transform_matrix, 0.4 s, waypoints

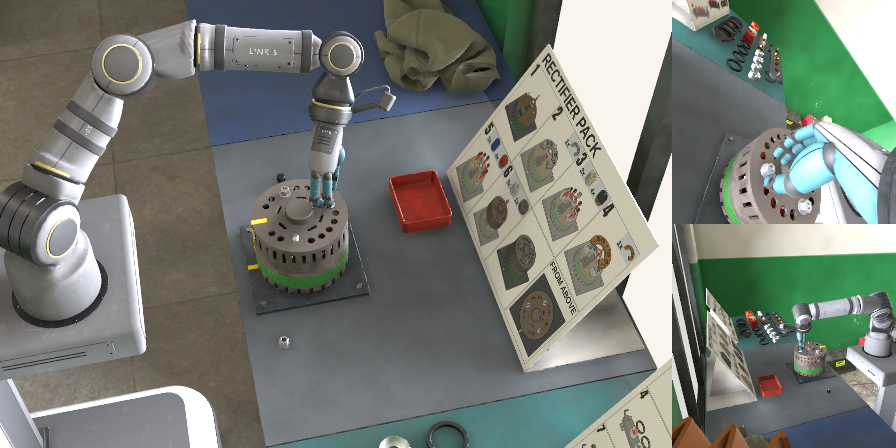R 495 9 145, 0 0 -100, -52 -85 0, 23, tips 13 21 105, 20 57 105, 5 57 106. Base. Camera 315 -1001 1279, 12 64 -76, 98 -21 -2
matrix: 0.854 -0.520 0.003 0.495 -0.520 -0.854 -0.004 0.009 0.004 0.002 -1.000 0.145; gripper: 0.023; thumb: 0.013 0.021 0.105; index: 0.020 0.057 0.105; middle: 0.005 0.057 0.106
base: 0.000 0.000 0.000

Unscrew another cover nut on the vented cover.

matrix: 0.854 -0.520 0.003 0.496 -0.520 -0.854 -0.004 0.009 0.005 0.002 -1.000 0.131; thumb: 0.013 0.022 0.105
